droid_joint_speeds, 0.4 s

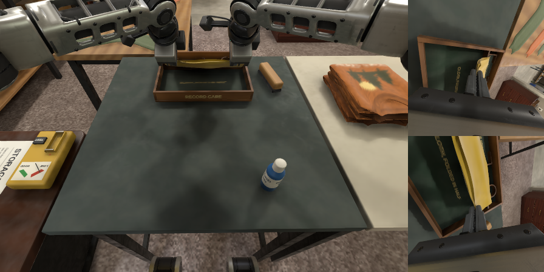R joints 92 18 -98 69 68 -65 -32, 646 -87 83, 53 0 -85, 85 1 53, 3. L joints 87 19 -89 69 62 -70 -35, 647 93 82, 53 0 -85, 85 0 53, 2. Torso joints 306. Base. Head 0 52. Camera 116 0 393, 62 0 -78, 0 -100 0

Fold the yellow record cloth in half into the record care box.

[-0.04, 0.04, 0.00, 0.10, 0.04, -0.06, 0.03, 1.00, -0.04, 0.05, 0.00, 0.11, 0.03, -0.06, 0.05, 1.00, 0.000, 0.000, 0.000, 0.000, 0.00, 0.00]
